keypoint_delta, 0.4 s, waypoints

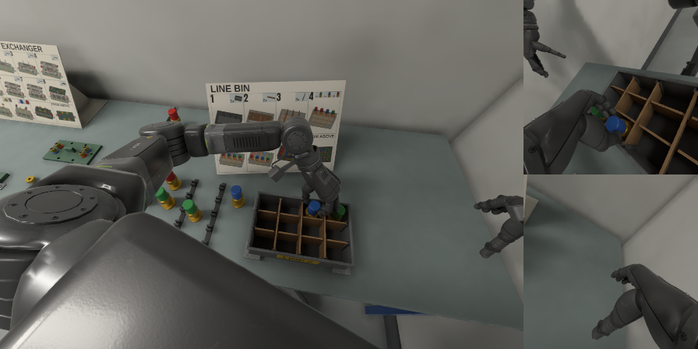R 493 449 159, 0 100 0, 46 0 89, 96, tips 15 -12 123, 21 106 124, 4 106 125, -13 107 122, -28 104 102. L 148 532 255, -1 100 -2, -78 1 63, 32, tips 15 -24 124, 24 -71 125, 5 -71 125, -10 -43 56, -22 -42 51. Base. Head 28 56. Camera 1474, 0 83 56, 100 0 0

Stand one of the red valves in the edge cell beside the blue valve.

R500500500 L434460524491500500497500487t500504500i500498500m501498500r500503508l500502505 B500500500
